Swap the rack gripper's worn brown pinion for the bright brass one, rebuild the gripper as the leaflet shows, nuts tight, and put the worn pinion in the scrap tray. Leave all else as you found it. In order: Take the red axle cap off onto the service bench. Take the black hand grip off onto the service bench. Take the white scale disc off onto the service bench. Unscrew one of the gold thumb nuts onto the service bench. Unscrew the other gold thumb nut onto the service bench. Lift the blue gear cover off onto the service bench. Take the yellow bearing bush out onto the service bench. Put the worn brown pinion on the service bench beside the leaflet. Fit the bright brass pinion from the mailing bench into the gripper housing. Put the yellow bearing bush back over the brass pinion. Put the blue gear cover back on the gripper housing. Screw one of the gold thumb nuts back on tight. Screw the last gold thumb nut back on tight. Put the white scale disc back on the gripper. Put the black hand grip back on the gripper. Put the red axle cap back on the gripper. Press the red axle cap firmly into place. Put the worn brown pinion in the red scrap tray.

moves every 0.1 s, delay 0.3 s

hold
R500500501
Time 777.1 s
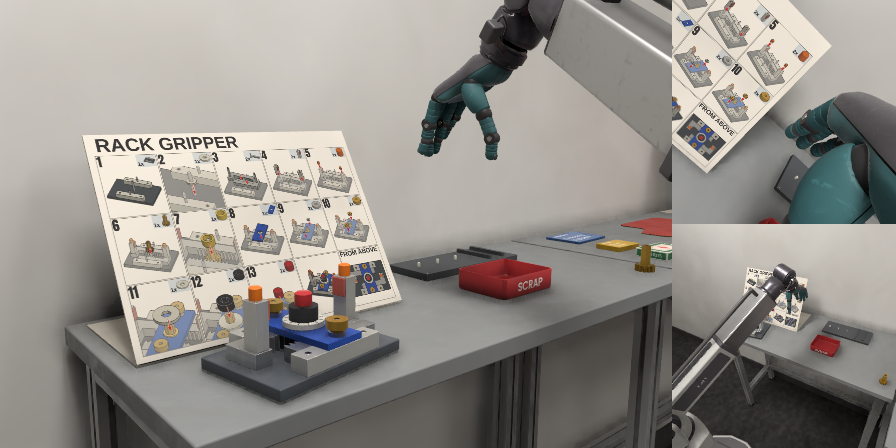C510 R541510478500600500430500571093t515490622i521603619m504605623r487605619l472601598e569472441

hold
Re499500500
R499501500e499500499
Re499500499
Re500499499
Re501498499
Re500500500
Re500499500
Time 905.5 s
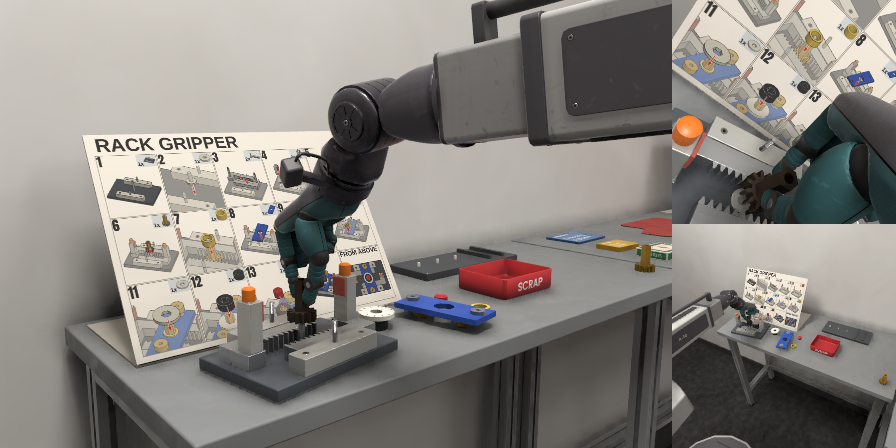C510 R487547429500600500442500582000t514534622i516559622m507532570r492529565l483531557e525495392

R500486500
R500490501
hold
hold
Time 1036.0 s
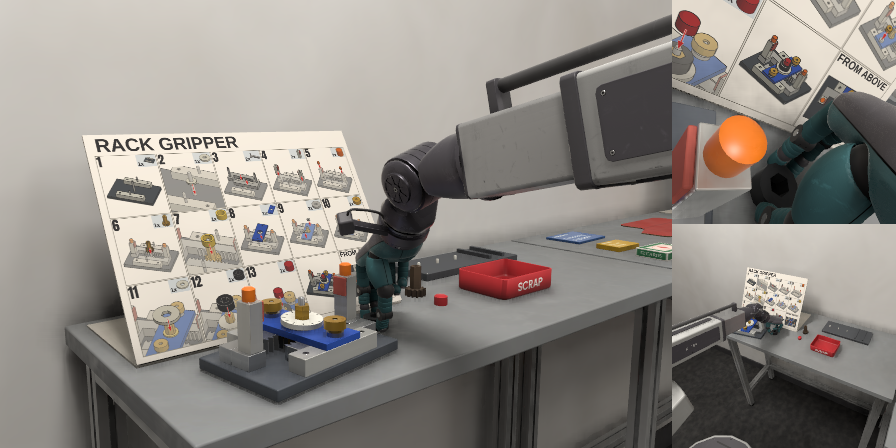C510 R511565458500600500473500596027t515524622i524566623m506567623r491531576l482531568e536510413

Ri498490498r500499496l501499496
R500499501r500499496l500499496
R499498500t503519494r500499496
R499497500r500499496l500500498
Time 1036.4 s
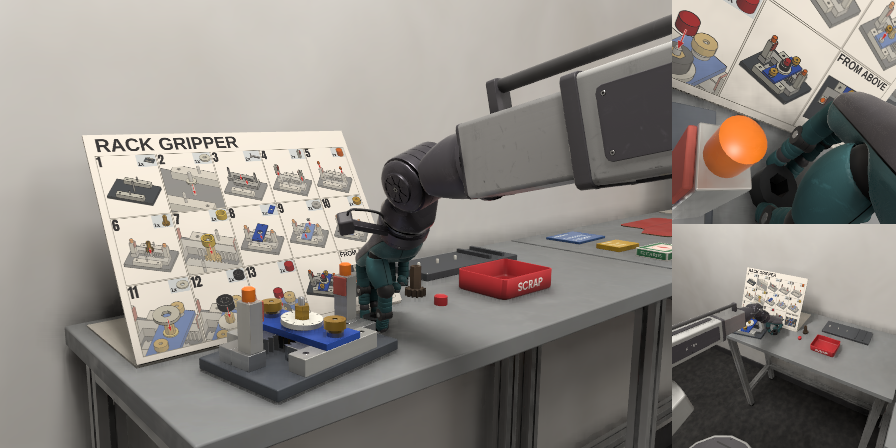C510 R511565458500600500473500596026t514524622i524564623m507566623r492529572l484531563e536510413

R500495500r500500496
R501493501
R501492501r500500497l500501499
R500491501
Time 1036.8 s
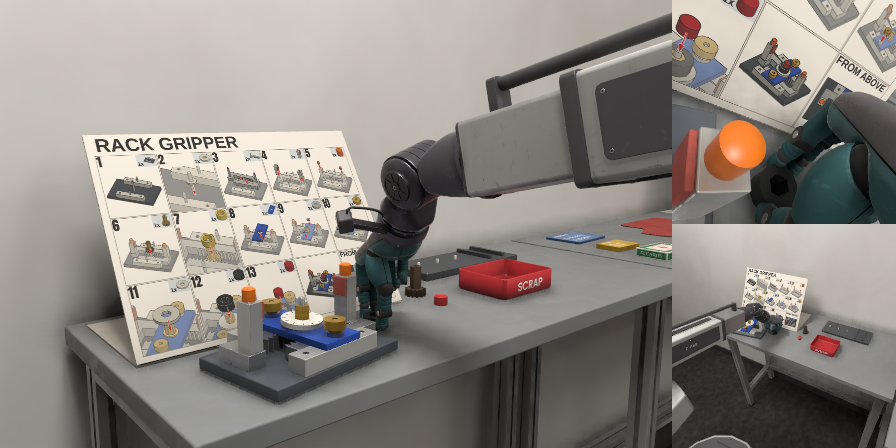C510 R511565458500600500473500596026t515524622i524564623m507566623r492528568l483530559e536509413

R499491501
Rr500501498
hold
R500500500
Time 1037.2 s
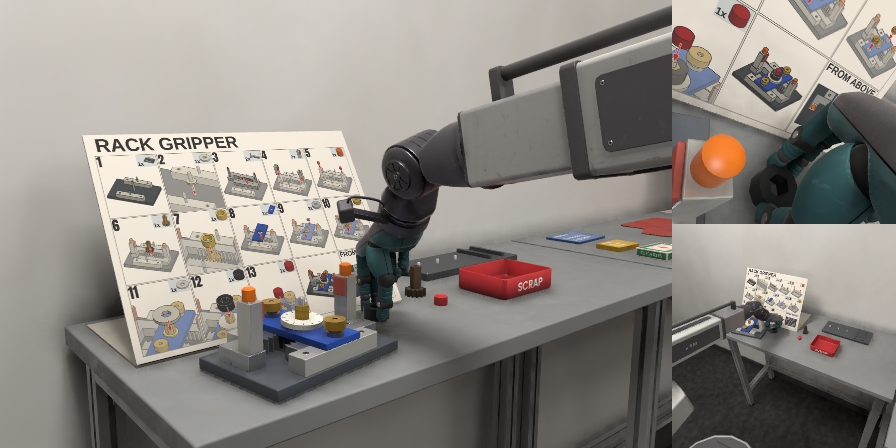C510 R511561458500600500473500596026t515524622i524564623m507566623r492528566l483531557e536506413

hold
R500498501
R500488500
R499476498500501501500
R496462495499503501500
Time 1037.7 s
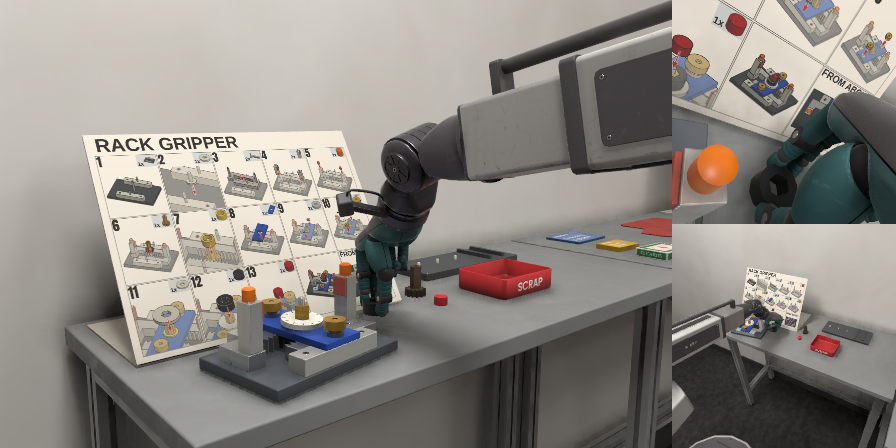C510 R511560458500600500473500596026t515524622i524564623m507566623r492529565l483531557e536505413

R492454491499506501500
R486456485500511500500
R480465478500516500500
R474479470500522500500
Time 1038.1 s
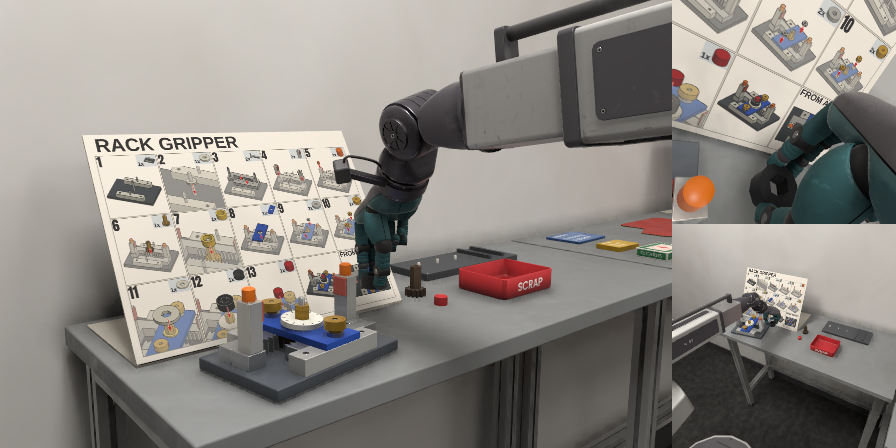C510 R510548457499600499476500597026t515524622i524564623m507566623r492529565l483531557e536497412

R469492463500527500500
R465502459499529500500
R465507460499528500500t504519494r500500498
R472514468500523500500
